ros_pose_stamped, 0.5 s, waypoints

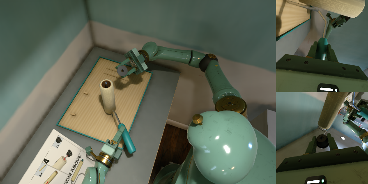R 569 -199 270, 19 97 14, -79 23 -56, 35. L 443 -12 150, 7 -100 0, 0 0 100, 31. Base. Camera 271 217 911, 24 -48 -84, -86 -51 5
right_pose: {position: {x: 0.5689, y: -0.1986, z: 0.2700}, orientation: {x: -0.550, y: 0.359, z: 0.284, w: 0.698}}
right_gripper: {position: 0.0351}
left_pose: {position: {x: 0.4432, y: -0.0115, z: 0.1502}, orientation: {x: 0.707, y: 0.023, z: 0.023, w: 0.706}}
left_gripper: {position: 0.0313}
base: {forward: 0.0000, left: 0.0000, turn_left: 0.000}

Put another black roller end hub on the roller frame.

right_pose: {position: {x: 0.5767, y: -0.1675, z: 0.3081}, orientation: {x: -0.392, y: 0.434, z: 0.516, w: 0.626}}
right_gripper: {position: 0.0251}
left_pose: {position: {x: 0.4432, y: -0.0115, z: 0.1503}, orientation: {x: 0.708, y: 0.025, z: 0.021, w: 0.705}}
left_gripper: {position: 0.0212}
